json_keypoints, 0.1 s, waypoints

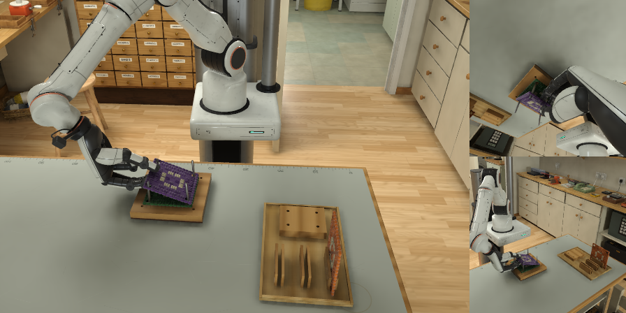R 517 -178 81, -3 97 -23, -6 -23 -97, 10, tips 21 51 177, 34 82 179, 9 82 178, -14 61 79, -31 60 72. Base. Camera 1461 37 772, -83 0 -56, 0 100 1
{"arm": {"points": [520.8, -294.7, 108.3, 518.1, -174.5, 95.2, 516.3, -181.4, 66.2], "thumb": [21.0, 50.7, 177.0], "index": [34.3, 81.9, 178.7], "middle": [9.1, 81.7, 177.9], "ring": [-14.4, 61.2, 78.8], "little": [-30.8, 59.8, 72.1]}, "base": [0.0, 0.0, 0.000]}

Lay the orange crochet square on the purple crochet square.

{"arm": {"points": [520.5, -298.0, 107.6, 517.8, -177.7, 95.9, 516.0, -184.5, 66.1], "thumb": [21.1, 51.1, 177.1], "index": [34.4, 81.4, 178.7], "middle": [9.1, 82.8, 177.7], "ring": [-14.8, 60.7, 79.6], "little": [-30.1, 58.8, 72.7]}, "base": [0.5, 0.3, 0.000]}
